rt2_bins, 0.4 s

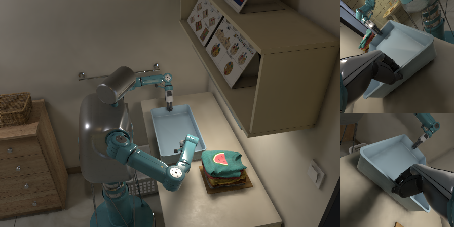R 442 -73 67, -1 0 -100, 1 100 0, 0, tips 15 43 123, 21 54 125, 3 55 125. L 448 407 67, 0 0 -100, 2 100 0, 0, tips 16 -43 123, 21 -54 125, 4 -55 125. Base. Camera 132 -1375 1378, 14 79 -60, 98 -20 -3

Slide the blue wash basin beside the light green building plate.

0 133 128 126 128 128 128 255 128 128 128 128 128 128 128 128 128 133 128 126 128 128 128 253 128 129 129 128 128 128 128 129 127 128 128 128
